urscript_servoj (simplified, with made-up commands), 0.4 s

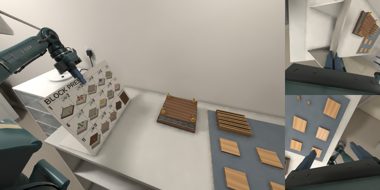R joints 60 66 -47 114 85 -109 87, 400 -330 187, 0 -1 -100, -70 -71 0, 110. L joints 89 81 -76 66 -65 102 3, 418 528 239, 10 -49 -87, 18 -85 50, 3. Torso joints 363. Base. Head 29 36. Camera 106 42 527, 71 39 -58, 48 -88 0
right: servoj([1.0536, 1.1574, -0.8221, 1.9913, 1.4871, -1.8990, 1.5197])
right: rq_move(1)
left: servoj([1.5517, 1.4104, -1.3290, 1.1498, -1.1317, 1.7778, 0.0458])
left: rq_move(248)
set_torso([0.363])
set_base([0.000, 0.000, 0.0000])
set_head([0.4995, 0.6210])

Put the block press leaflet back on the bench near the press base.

right: servoj([1.0530, 1.1587, -0.8217, 1.9918, 1.4875, -1.8981, 1.5192])
left: servoj([1.5613, 1.4078, -1.3217, 1.1481, -1.1365, 1.7913, 0.0545])
left: rq_move(254)
set_base([0.000, 0.000, 0.0002])
